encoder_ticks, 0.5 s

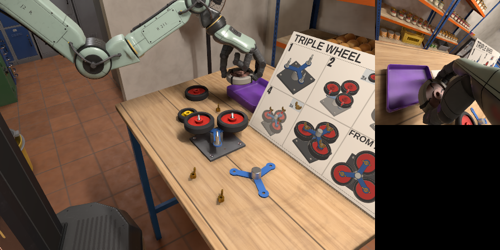R joints -5 28 87 -19 -83 28, 750 12 965, 1 -1 -100, 90 -43 1, 82, tips 20 3 149, 31 104 150, 8 104 150, -14 51 67. Torso joints 705. Camera 476 -818 1377, 8 82 -57, 98 -16 -9
1989,2371,3040,1836,1108,2363,82,20,3,149,31,104,150,8,104,150,-14,51,67,705

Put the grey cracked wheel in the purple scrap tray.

1944,2467,2789,1796,1243,2470,67,21,22,149,30,95,150,8,94,149,-13,50,67,705
